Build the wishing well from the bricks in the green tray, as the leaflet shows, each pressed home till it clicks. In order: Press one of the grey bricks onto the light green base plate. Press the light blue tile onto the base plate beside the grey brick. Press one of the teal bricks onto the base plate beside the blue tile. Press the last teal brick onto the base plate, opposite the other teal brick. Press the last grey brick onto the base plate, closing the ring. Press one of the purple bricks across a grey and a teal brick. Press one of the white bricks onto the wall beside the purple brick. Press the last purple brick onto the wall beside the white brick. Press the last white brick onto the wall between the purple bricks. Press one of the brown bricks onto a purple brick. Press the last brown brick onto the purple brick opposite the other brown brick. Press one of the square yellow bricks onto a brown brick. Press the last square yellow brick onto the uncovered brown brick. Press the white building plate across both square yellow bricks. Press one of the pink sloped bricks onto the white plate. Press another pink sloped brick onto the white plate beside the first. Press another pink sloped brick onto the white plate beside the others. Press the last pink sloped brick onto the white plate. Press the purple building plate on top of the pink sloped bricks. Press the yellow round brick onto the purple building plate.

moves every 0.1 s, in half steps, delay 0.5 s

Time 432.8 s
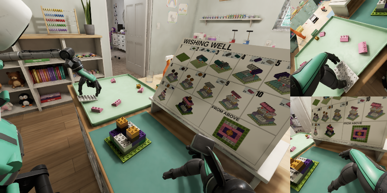C528 R529581303451572549571500570096t515488623i521606624m504606625r487607622l472604602e492533191 L425585407482598488406480474064t515489625i523411626m506411625r490460565l479461559e328537388

L500500500493538495500
L499498498493538495500
L499498498493538495500
L499500498492536496500
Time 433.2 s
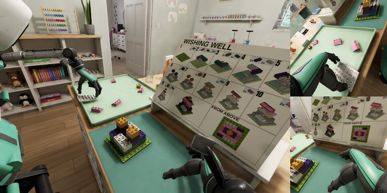C528 R529581303451572550571500570096t515488623i521606624m504606625r487607622l472604602e492533191 L425585407482598488402482502077t515499624i524407625m506407625r490460566l479461559e330538389

L497500500492536496500
L497500500493538495500
L499500498493538495500
L499500498492536496500
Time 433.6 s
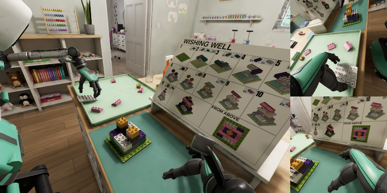C528 R529581303451572549571500570096t515488623i521606624m504606625r487607622l472604602e492533191 L425585406483598489406487531077t515499624i524407625m506407625r490460566l479461559e334539392

L499500498492536496500e530502515
L499500498495534497500
L500500500495530497500
L499502498496526498500
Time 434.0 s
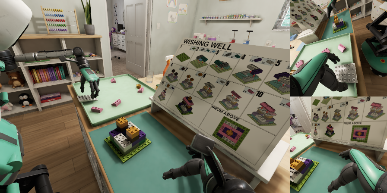C528 R529581303451572549571500570096t515488623i521606624m504606625r487607622l472604602e492533191 L424585406483598488418492556077t515499624i524407625m506407625r490460566l479461559e339541395

L499502498496520498500
L497504500499512498500
L499508498
L498508497
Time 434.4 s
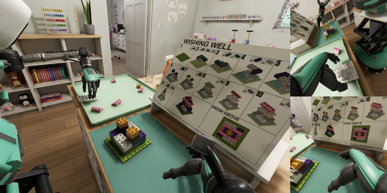C528 R529581303451572550571500570096t515488623i521606624m504606625r487607622l472604602e492533191 L424585406483598488434498575077t515499624i524407625m506407625r490460566l479461559e344542398

hold
hold
hold
L497500500
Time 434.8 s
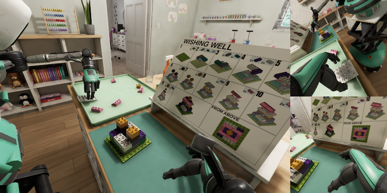C528 R529581303451572549571500570096t515488623i521606624m504606625r487607622l472604602e492533191 L424586406483598488442500582077t515499624i524407625m506407625r490460566l479461559e346542399

L494504499
L494506499
L494508499
L496510498
L496512498
L497510500
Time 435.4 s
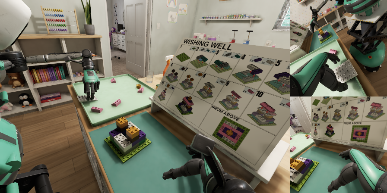C528 R529581303451572549571500570096t515488623i521606624m504606625r487607622l472604602e492533191 L424587406483598488442500582077t515499624i524407625m506407625r490460566l479461559e346543398

hold
L500502500
hold
hold
